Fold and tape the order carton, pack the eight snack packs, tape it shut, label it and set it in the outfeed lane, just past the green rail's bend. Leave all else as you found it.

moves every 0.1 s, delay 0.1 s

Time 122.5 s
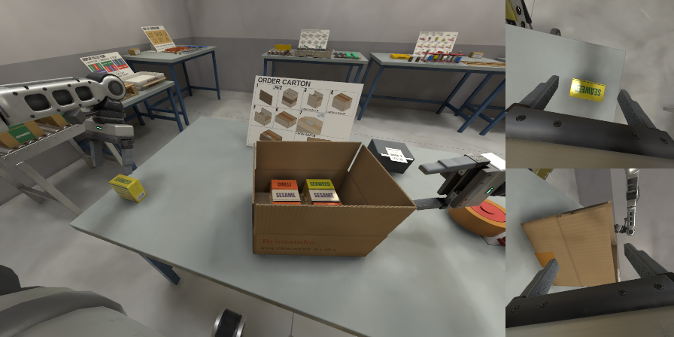C542 R586567310403524502476403500110e616562241 L401580339485588456405500532099e389524294 E518542

L499545500
L499531500
L500515500
L500505500
hold
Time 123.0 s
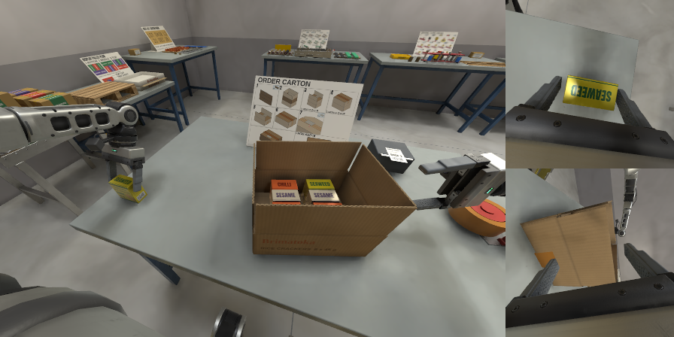C542 R586567310403524502476403500110e616562241 L401598339484588456406500533090e391529297 E518542

L500500500500500500478
hold
hold
hold
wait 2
L501471500500500500490e497491495
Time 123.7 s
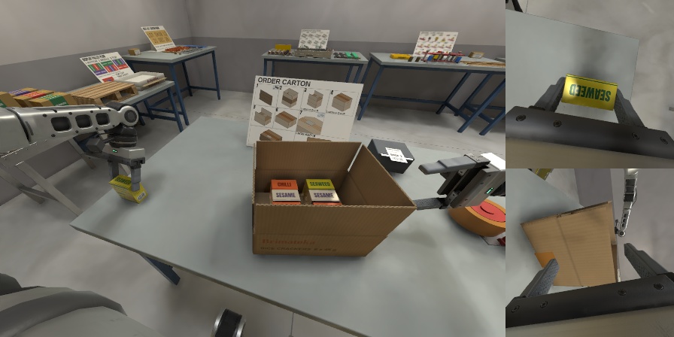C542 R586567310403524502476403500110e616562241 L401598339484588456406500533074e391529297 E518542

L502445500e495484492
L506444497
L511457494499499500500
L515463493499498500500e501483499
L528467488498497501500e504474499
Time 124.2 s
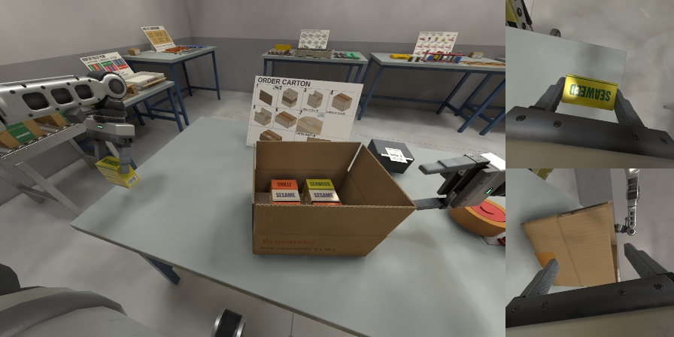C542 R586568310403524502476403500110e616562241 L403577338485589456406500533074e389523294 E518542

L544470480498495501500e505474499
L555474475498494500500e506480501
L558477473497493500500e508485505
L559479473497493500500e512486509
L560480473497493500500e515483510
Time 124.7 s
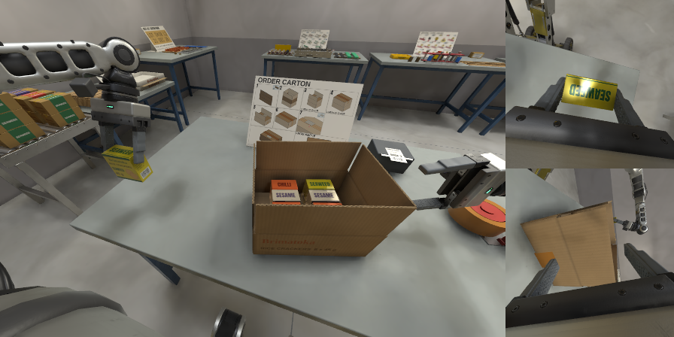C542 R586568310403524502476403500110e616562241 L427561327488587452403499524074e392512295 E518542

L561479473497493499500e519481512
L561479473498493499500e522480513
L560479473498493500500e526479513
L560479473497493500500e530477512
L562480474497493499500e534477512
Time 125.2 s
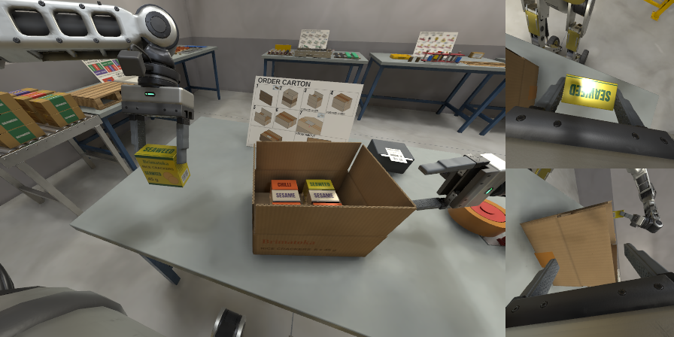C542 R586568310403524502476403500110e616562241 L459550313493585448401499512074e403501301 E518542

L563482476498494499500e538478513
L564486481498495499500e545482514
L567491487e550493519
L569495493499498499500e555503522
L569499497e558511521
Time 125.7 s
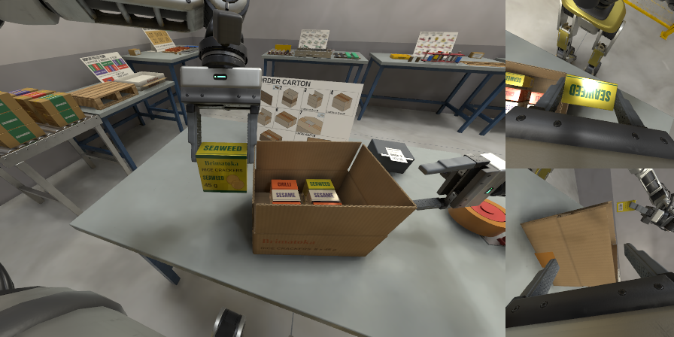C542 R585568310403524502476403500110e616562241 L493541301497583445400499503074e426491308 E518542

L563513498e554522520
L554529499e547532519
L536546499e530535516
L516560500e513532512
L504567500
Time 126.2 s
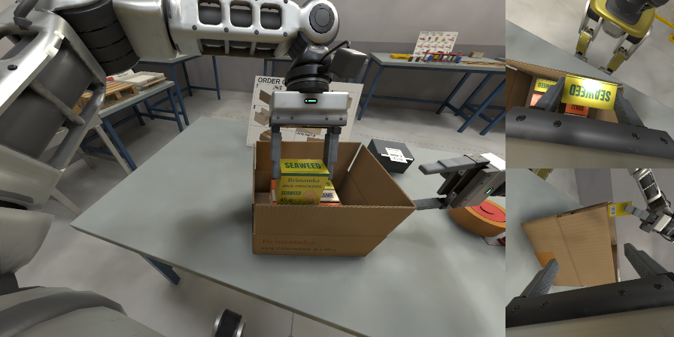C542 R585568310403524502476403500110e616562241 L521549300498583444400499502074e452502318 E518542

L501568500
L500564501
L500557502e507529505
L500544504e506519502
L500530505501500500512
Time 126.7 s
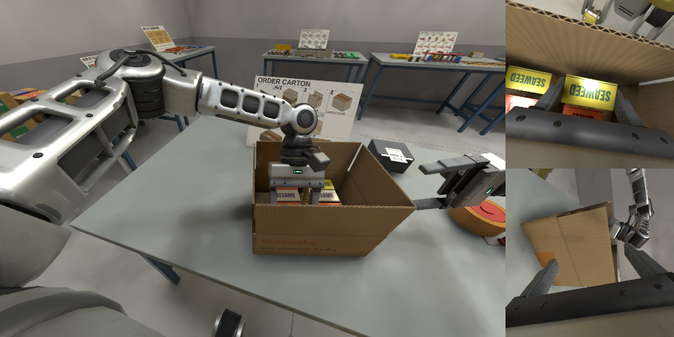C542 R586568310403524502476403500110e616562241 L523587300498583444400500502074e455520323 E518542

L500516505
L500506502
hold
hold
L500479499
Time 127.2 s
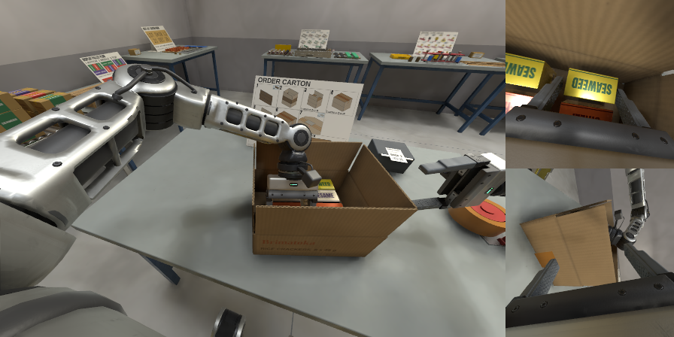C542 R586567310403524502476403500110e616562241 L523595302498583444400500502086e457524323 E518542

L500457498
L500442497e492470496
L500437497499500500503e493467494
L498435497e492467492
L491438497500500500506e488471492
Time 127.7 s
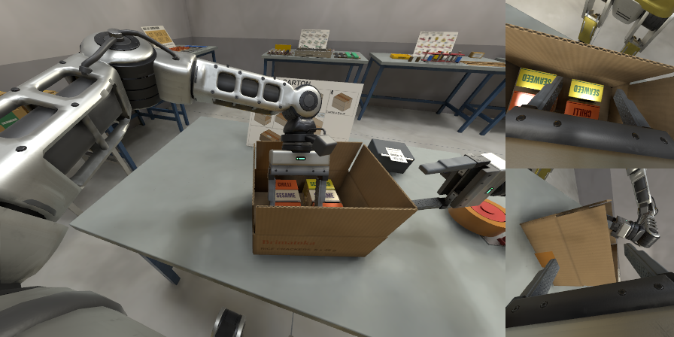C542 R586567310403524502476403500110e616562241 L523572301499583444400500502087e454512321 E518542

L471453499e470479493
L451470500499500500503e452488493
L438486501e441497491
L435497501500500500500e438504487
L442503502501500497500e439509483
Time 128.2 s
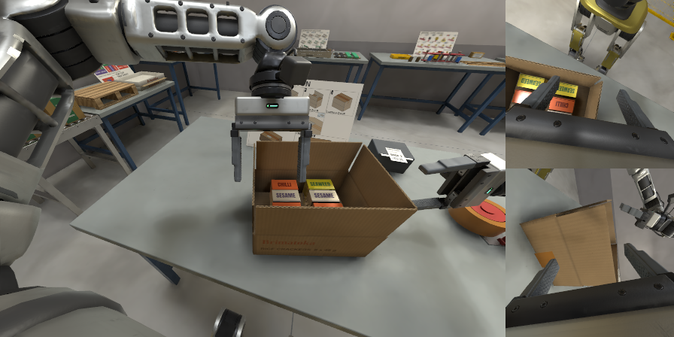C542 R586568310403524502476403500110e616562241 L504550300499583444400500502096e434502317 E518542

L453505503503498493484
L472507506506496485500
L490510508510494478476
L501513510513491470500
L507513512515489463477
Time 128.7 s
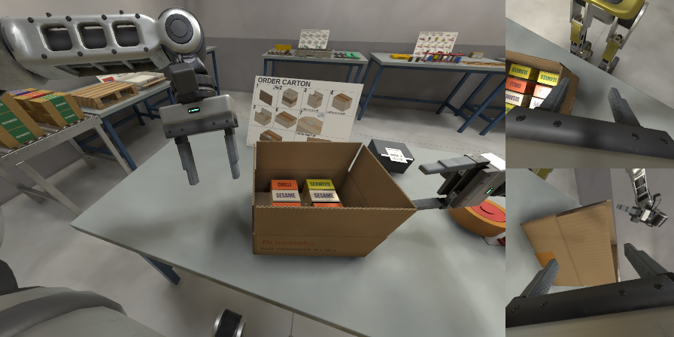C542 R586568310403524502476403500110e616562241 L484553303522586453403523496057e404511306 E518542

L510511513517488461500
L512509513517488461476
L511507512515489464500
L508505511514490467500
L505504509511492475500
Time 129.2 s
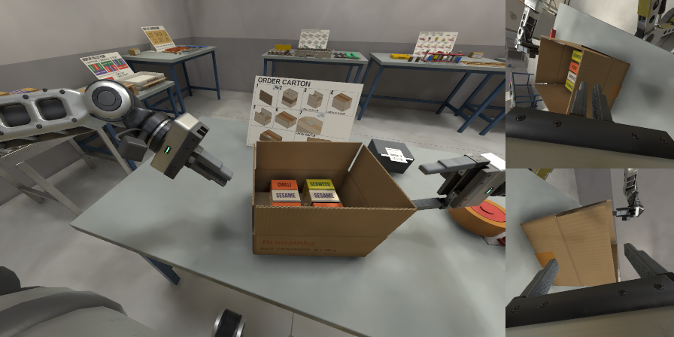C542 R586568310403524502476403500110e616562241 L489559309581557487442582495010e381529282 E518542

L501503505506495488500
hold
hold
E499500
E483500
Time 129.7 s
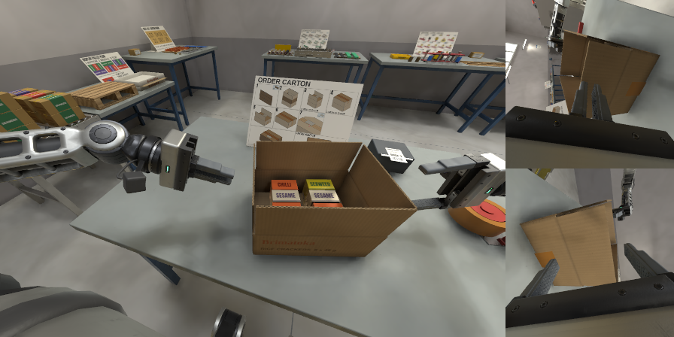C542 R586568310403524502476403500110e616562241 L490560312593538499462593501010e378531275 E518542

E455500
E426500
E410500
E417500
E443500
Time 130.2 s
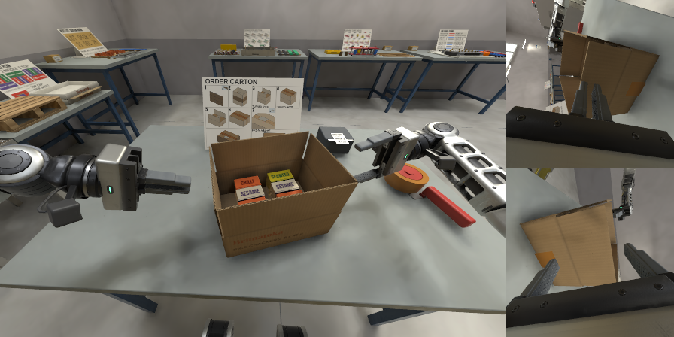C542 R563568329406524477477403494110e609562270 L470560306590538522463593491010e371531242 E503542

hold
hold
hold
hold
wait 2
R491494496504500492500 L502503501500500500503
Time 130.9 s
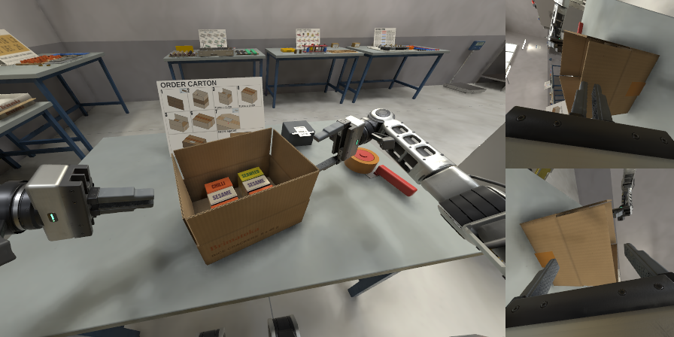C542 R542568339412524459478403490110e599562290 L455560299584538539466593484010e371531217 E492542

R483488492507500485500 L505506502500500500503
R480485490508501482500 L505507502500500500495
R480486490508501482500 L505507502500500500494
R481485490508500482500 L505507502
R481484491508500483500 L505507502500500500495
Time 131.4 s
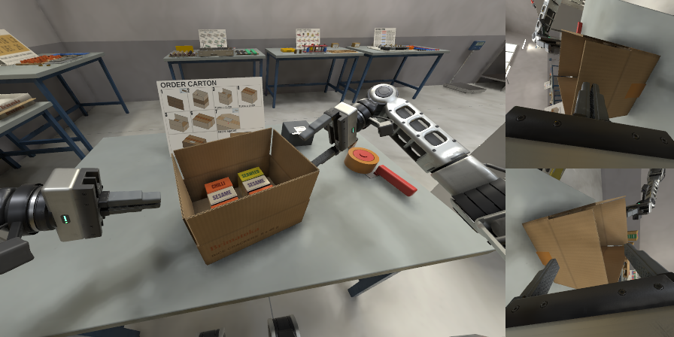C542 R534562335421550464455413480110e602557291 L457563300584538539466593484003e371531220 E492542

R481484491508500483500 L505508502
R480486491508500484500 L506507503
R477492489505500490500 L512504506
R473499487 L519502509499500501500
R472504487e494504503 L522502510498500504500e503489534
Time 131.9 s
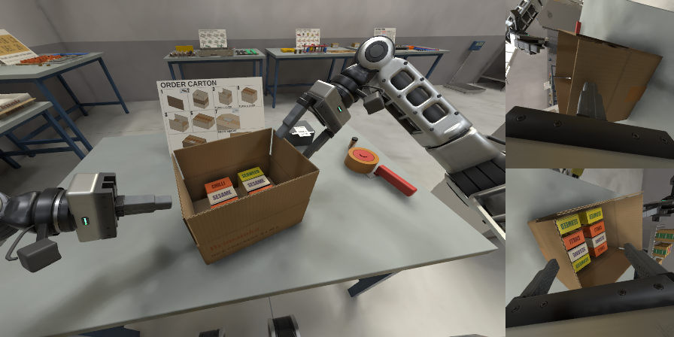C542 R522555330439574472432433469110e598549298 L462566302584538539466593484000e371531226 E492542

R472508487e490505505 L522502510497500506500
R473513487500499500500 L522500510497500506500
R474517488501499498500 L522499511498500506500
R477522489502500495500 L522499511498500506500e513476536
R480525490504500491500 L522502510498500506500e516480535
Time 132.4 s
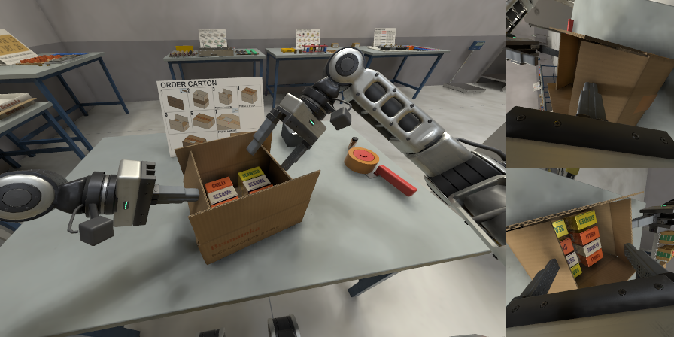C542 R508560323442577473430436468110e592551301 L473567307580548537456588480000e374521245 E492542

R482527492507500486500 L519509509497500506500e517485533
R484528493509500481500 L516516508497500506500e516492530
R488530494510500478500 L510522505497500506500e511503523
R491530496511500476500 L502526501497500506500e507508515
R494530497511500475500e466485514 L492528497496499507500
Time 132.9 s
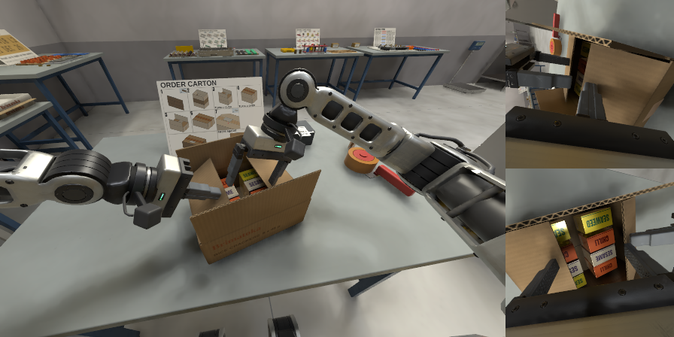C542 R499574319468594486415465461110e581549307 L482573311573559534446581476000e382515261 E492542

R496528498510500477500e469482512 L488525495496499507500e498509500
R498518499506500486500 L491515496497500505500e497508498
L496505499e499503499
R500503500500500500500
L500500500
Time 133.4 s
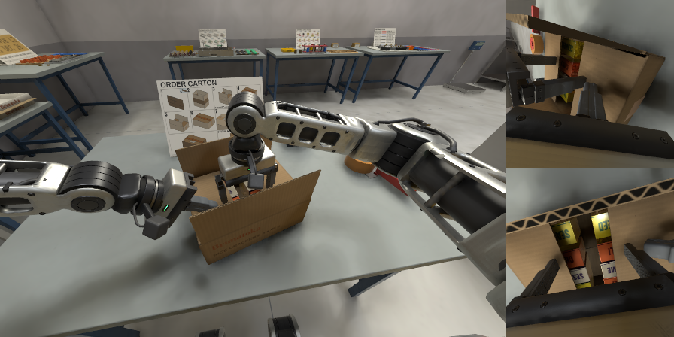C542 R498584318500600501409500458110e568543312 L479582310567567531439574472000e382518262 E492542

hold
L497498501
L484486505499499503500e491498485
L471472510498500507500e488495477
L468464514497506509500
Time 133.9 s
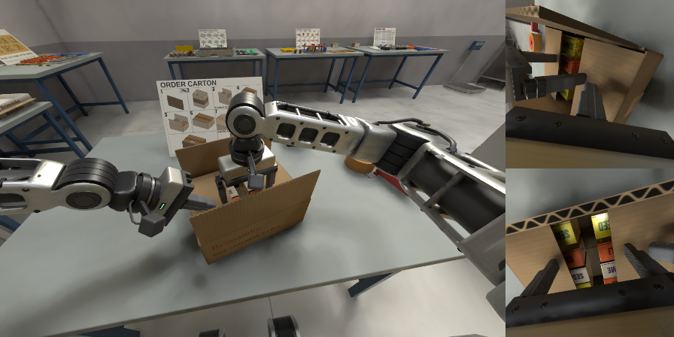C542 R498584318500600501409500458110e568543312 L476580311566569531438573471000e380518260 E492542

L471462518497512510500
R500502500 L478463524497521512500
L485464530498530513500
L490467533500536514500
L491473533503538515500e540482544
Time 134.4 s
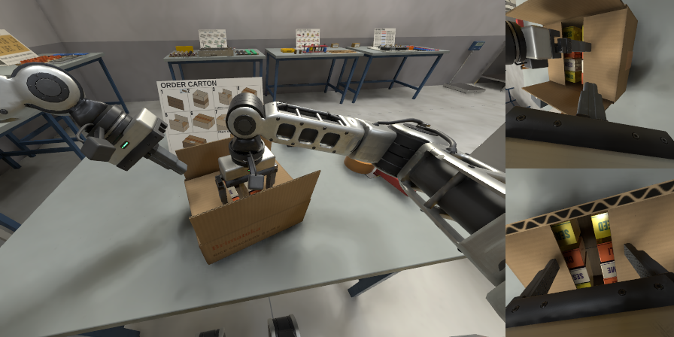C542 R498585318500600501409500458110e568543312 L462560322556582510419557490000e383513262 E492542

L493484531509538516500e540485538
L495494530515539515500e535491530
L495502529518539514500e529495523
L496506528519538514500e524497518
L497510525518536513500e517500512
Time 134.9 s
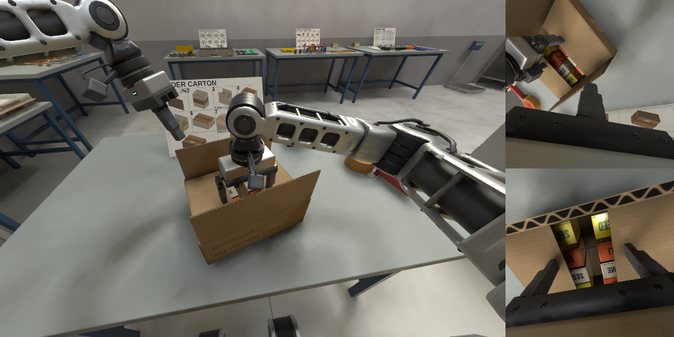C542 R498584318500600501409500458110e568543312 L458552338532595495424528559000e402507280 E492542

L499514520516532511500e510503508
L502523505511520507500e499506502
L506531489505509503500e490508496
L511525477500503500500e490505495
L517513471497501499500
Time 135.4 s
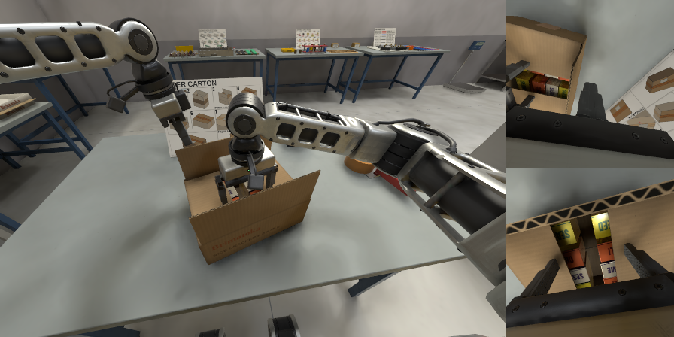C542 R498584318500600501409500458110e568543312 L458561345516598507457501590000e405509283 E492542

L514514472495500498500
L509525475494500497500
L506536480493500497500
R500500500 L503540484493500497500
R502484499500499500500e503482502 L504538484495500498500e498514502
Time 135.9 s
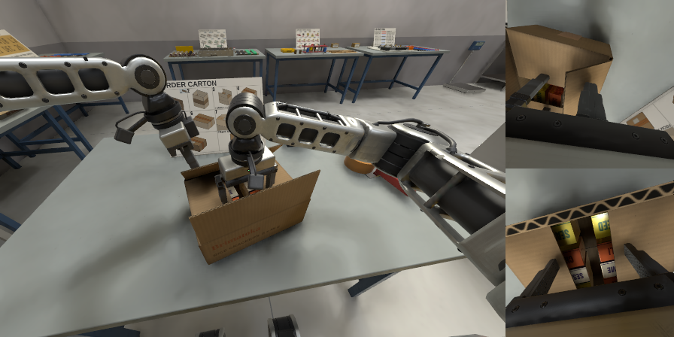C542 R498584319500600501409500459110e568543312 L464573331520598500458509591000e401513282 E492542

R504465498501499501500e506464503 L506532482e498511501
R504453498502500501500e507457501 L504520486e498507500
R505453496502500501500e508454498
R508458489503500502500e510464496
R512463479505500502500e514474494 L500508497
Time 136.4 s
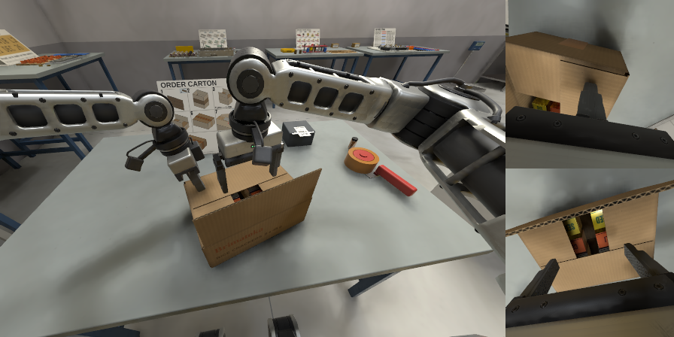C542 R499566317498600504409500458110e571525312 L467583325522598497459512590000e399517282 E492542

R515473470506500503500
R517484464506500503500
R518499464507500503500
R516512467508500504500
R510512479505500503500
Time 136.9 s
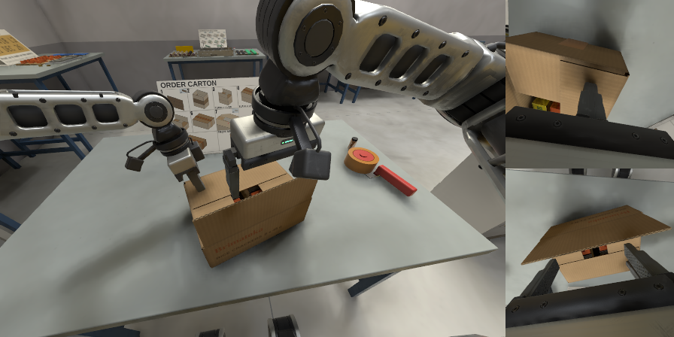C542 R507555301493598516409500458110e580517309 L467583325522598497459512590000e399517282 E492542

hold
hold
hold
R499510506500498500500
R498519513500497499500
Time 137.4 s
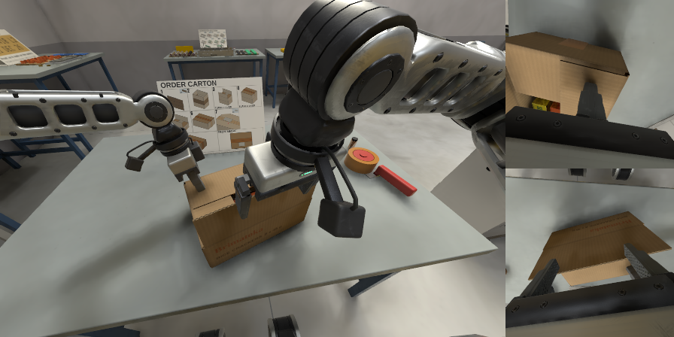C542 R510558296490597521409500458110e582518308 L467583325522598497459512590000e399517282 E492542

R494517520498498499500
R489510524496499499500
R487510525495500498500
R487514525495500497500
R489519523495500497500
